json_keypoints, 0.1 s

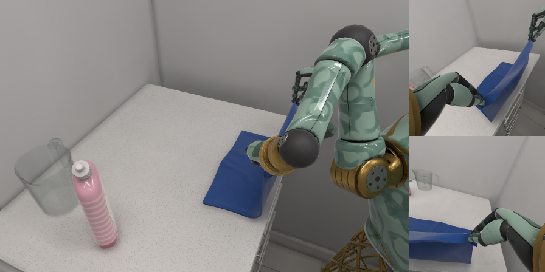R 373 111 175, -19 46 -87, 89 46 5, 0, tips 13 34 105, 14 44 106, 6 38 53. L 171 318 176, 10 -39 -92, -91 -40 7, 0, tips 13 -36 105, 13 -47 106, 6 -38 53. Camera -196 599 632, 72 -27 -64, -36 -93 -1
{"right": {"points": [395.8, 55.6, 278.6, 364.5, 106.8, 174.2, 382.3, 115.9, 175.2], "thumb": [12.9, 33.7, 105.3], "index": [13.8, 44.5, 105.9], "middle": [5.5, 38.0, 52.7]}, "left": {"points": [159.0, 364.3, 285.5, 162.0, 313.7, 176.3, 180.3, 321.7, 174.9], "thumb": [12.8, -35.5, 105.5], "index": [13.4, -46.9, 106.4], "middle": [5.5, -38.0, 52.7]}}

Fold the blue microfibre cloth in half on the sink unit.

{"right": {"points": [408.5, 69.7, 235.8, 378.4, 122.6, 131.9, 396.2, 131.6, 133.2], "thumb": [19.9, 76.4, 76.3], "index": [23.8, 3.2, 73.1], "middle": [5.5, 38.1, 52.1]}, "left": {"points": [172.8, 380.9, 242.0, 174.4, 327.2, 134.2, 192.8, 334.9, 132.5], "thumb": [19.8, -79.9, 75.8], "index": [24.3, -3.1, 73.5], "middle": [5.5, -38.0, 52.6]}}
